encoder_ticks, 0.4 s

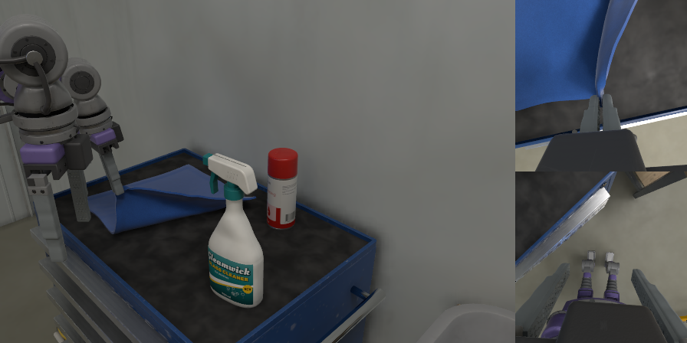R joints -27 14 57 -4 83 27, 413 25 235, 0 0 -100, 0 -100 0, 80. L joints 27 -6 84 5 74 11, 367 358 116, 15 4 -99, 62 -78 6, 3. Torso joints 278. Camera 660 -480 581, 0 89 -45, 100 0 0
1744,2204,2699,2006,2988,2355,80,2355,1976,3005,2110,2890,2174,3,278

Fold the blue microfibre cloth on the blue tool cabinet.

1744,2204,2699,2005,2988,2355,80,2488,1963,2970,2184,2907,2033,1,278
